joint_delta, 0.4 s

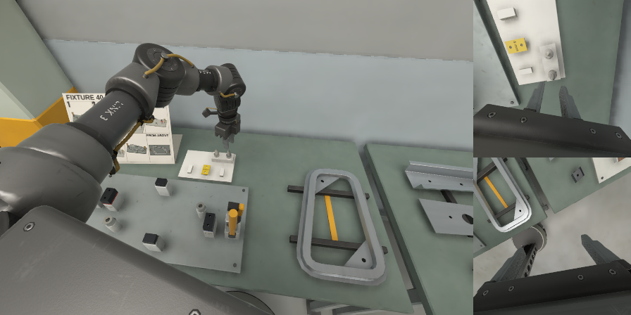R joints -6 128 10 130 -65 29 143, 344 -457 401, 0 0 -100, 0 -100 0, 110. L joints 90 17 -125 54 -61 20 34, 651 278 119, -1 0 -100, 99 -15 -1, 30. Torso joints 829. Base. Head 22 50. Camera 122 28 720, 60 24 -77, 38 -93 0

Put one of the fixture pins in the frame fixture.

R500499499499500500499500 L484496498489513490498498 B500500500 E499500
